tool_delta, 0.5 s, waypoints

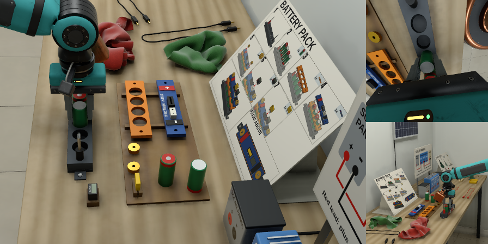R -155 663 766, 0 100 1, -99 0 -16, 31. Camera 719, 7 65 75, 99 -11 0

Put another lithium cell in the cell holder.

R500500503500499500514
